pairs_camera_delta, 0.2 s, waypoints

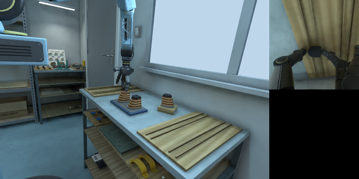R -79 -18 1127, -7 96 25, -39 -26 88, 50, tips 0 -38 176, 30 124 157, 0 35 178, -30 125 156. Base. Camera 307, 7 -96 -25

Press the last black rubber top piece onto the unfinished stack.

grip=-9 thumb thumb_x=+0 thumb_y=+5 thumb_z=+0 index index_x=+0 index_y=+0 index_z=+0 middle middle_x=+0 middle_y=-5 middle_z=+0 ring ring_x=+0 ring_y=+0 ring_z=+0
